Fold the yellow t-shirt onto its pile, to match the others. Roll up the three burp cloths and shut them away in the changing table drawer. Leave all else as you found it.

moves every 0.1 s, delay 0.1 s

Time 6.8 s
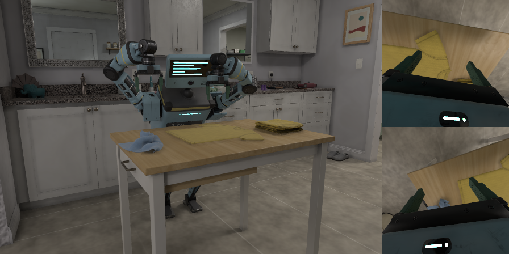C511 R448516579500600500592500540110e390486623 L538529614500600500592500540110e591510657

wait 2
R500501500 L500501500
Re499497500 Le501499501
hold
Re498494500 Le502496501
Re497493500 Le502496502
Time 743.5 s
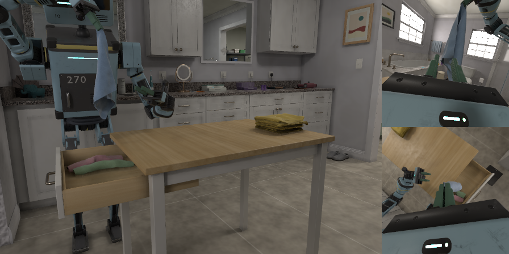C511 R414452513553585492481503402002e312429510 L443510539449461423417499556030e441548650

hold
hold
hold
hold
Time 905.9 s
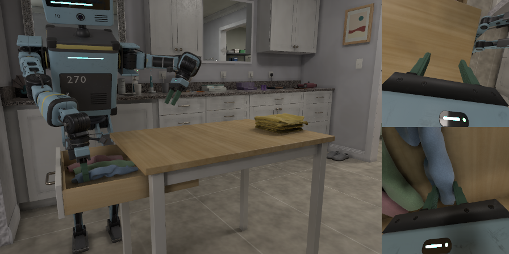C511 R402594477507600499548496412032e342507520 L474531562456587478452499588070e492478651

R500500500500500500497
hold
R500500500500500500497
hold
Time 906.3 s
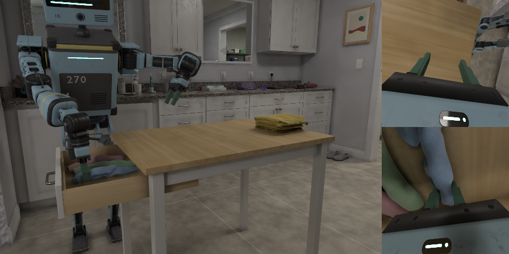C511 R402594477507600499548496412026e342507520 L474531562456587478452499588070e492478651

R500500500500500500497
hold
R500501500500500500497
hold
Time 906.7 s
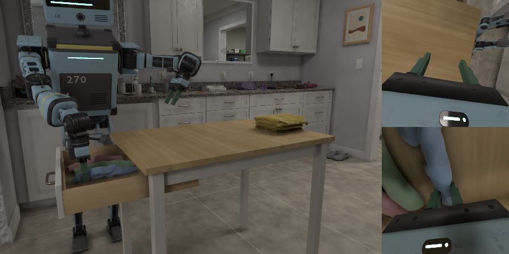C511 R402594477507600499548496412021e342507520 L474531562456587478452499588070e492478651

R500500500500500500497
hold
R500500500500500500497
hold
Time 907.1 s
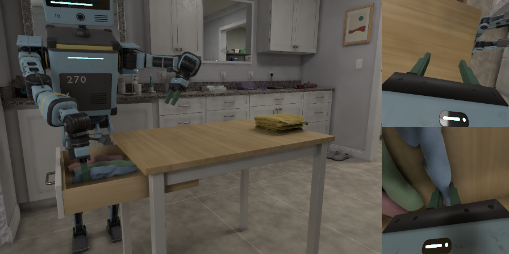C511 R402594477507600499548496412016e342507520 L474531562456587478452499588070e492478651

hold
hold
R501500498499500500508
R501500497497500499515
R502499496496500498500
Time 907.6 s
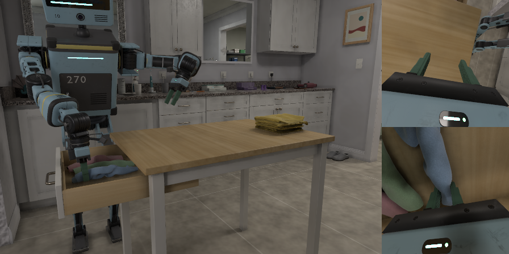C511 R402594476507600497548494413031e341508519 L474531562456587478452499588070e492478651

R502499496497500498507
R503499497498500498500
R502499497498500499500
R500497497
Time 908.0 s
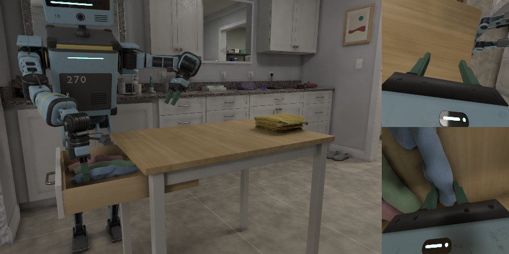C511 R403593475510599493548489413038e339508518 L474531562456587478452499588070e492478651

R500495498500500500504
R500492499
R500489500e493491491
R500488499
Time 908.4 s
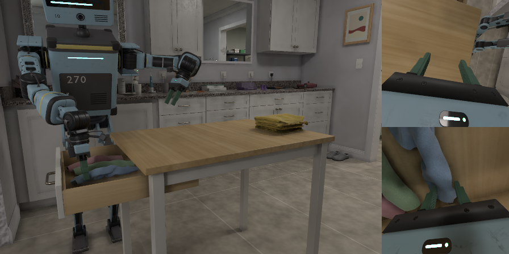C511 R403590474510599493548489413042e337505516 L474531562456587478452499588070e492478651

R500488500500500500505
R501488502501500499500
R501487502501500498500
R502488503502499496500
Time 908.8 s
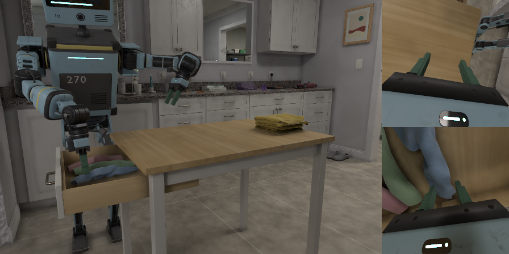C511 R404584475511599494548489413047e334502512 L474531562456587478452499588070e492478651

R503488505503498495505
R503489506503498495500
R503489506503499494500
R504490506504498493500
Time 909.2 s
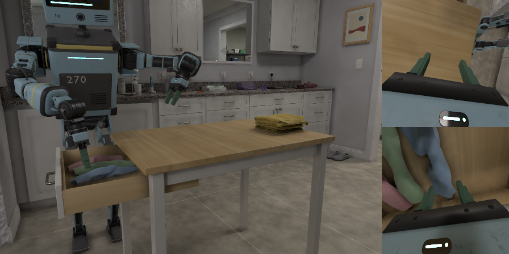C511 R405579477520598498549489413052e328501509 L474531562456587478452499588070e492478651

R505491507504497493505
R506491508505497493500
R507491509505497492500
R508492510505498492500
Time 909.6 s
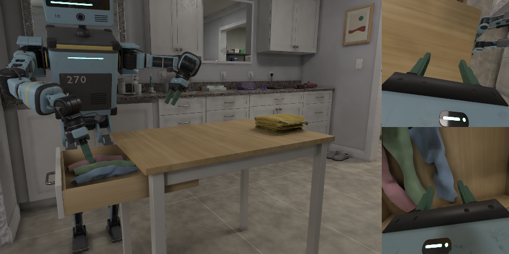C511 R408575481530595506551489415057e323502507 L474531562456587478452499588070e492478651

R508493510505497492505
R510493510505497491500
R510494510505497491500
R510496510505497492500
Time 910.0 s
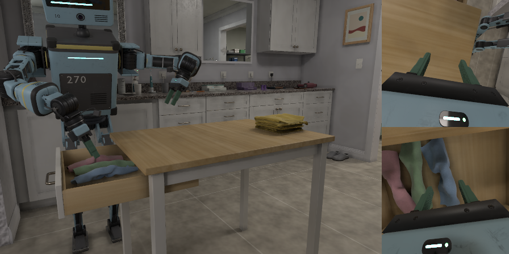C511 R412572486543589516554489417062e320504507 L474531562456587478452499588070e492478651

R511497509505497493503e502503502
R513500509505498493500 Le500496500
R513503508505498493500
R514507509504498493500
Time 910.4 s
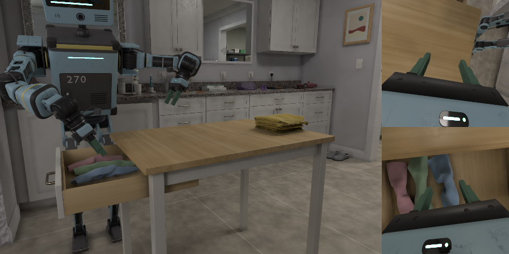C511 R417572489550583523556489418065e322506510 L474531562456587478452499588070e492477651

R515510510504498494500
R516510509504498494500
R514510509504498494503
R512509507503498495500
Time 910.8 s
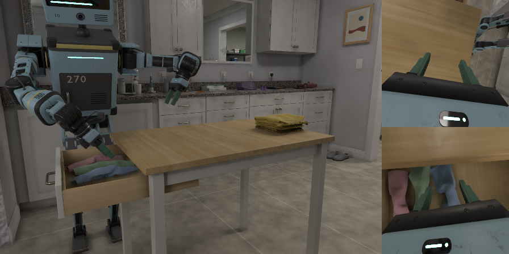C511 R423576493557577530557489419066e329511515 L474531562456587478452499588070e492477651

R509507505502499496500
R505504503
hold
hold
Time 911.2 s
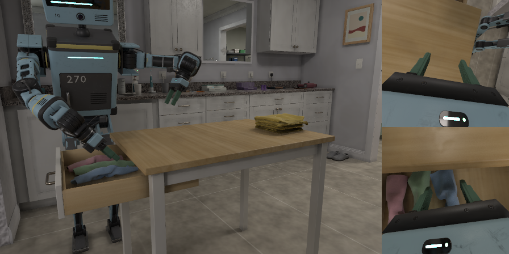C511 R426578494559574532558489419068e332512517 L474531562456587478452499588070e492477651

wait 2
R502503501499501500500
R504507503498503499500
R506509505497503499500
R506509505496504499505
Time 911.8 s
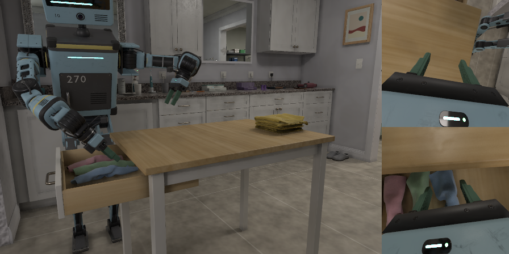C511 R427580495560574529555487418068e331514518 L474531562456587478452499588070e492477651

R507509506496504499500
R507511506496503499497
R507510505497502500500
R507510505499502500500
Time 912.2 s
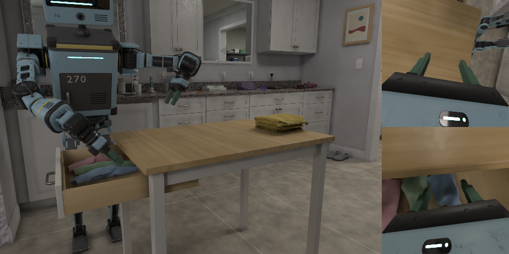C511 R430585498562575521551481416070e331517520 L474531562456587478452499588070e492477651

R508509503
R507509502
R507508503499500500500e512501506
R507508503e511501506
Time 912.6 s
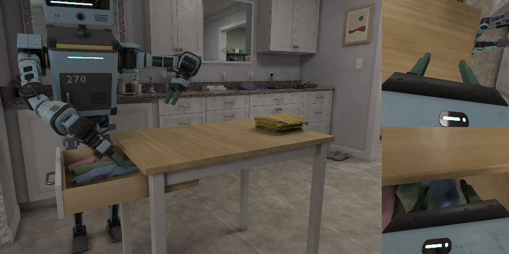C511 R433588499563575520550481416070e337517523 L474531562456587478452499588070e492477651

R505506501
R504504500500500500497
R502503500500500500508
R501502500501500500497
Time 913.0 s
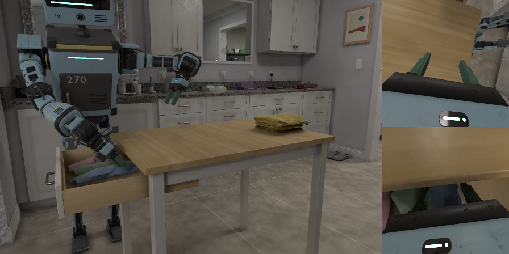C511 R435591500563575520550480416067e341517526 L474531562456587478452499588070e492478651

hold
R499501499500501501500
R500501499500501501497
R500501499
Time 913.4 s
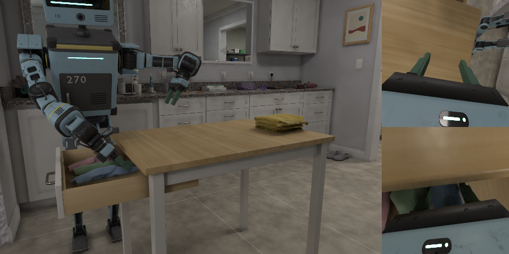C511 R435591500563575520549481415061e342517526 L474531562456587478452499588070e492478651

R500501500501500500497
hold
R500501499501501501497
hold
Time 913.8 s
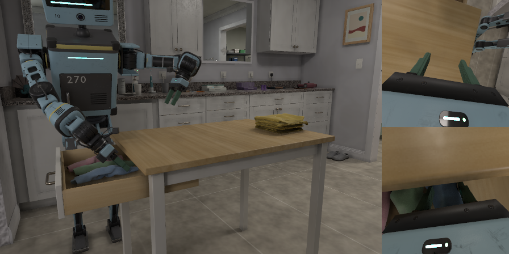C511 R435591500562575521549483415055e343517527 L474531562456587478452499588070e492478651

R500501499500500500497
R500501499500500500500
R501501498500500500497
hold
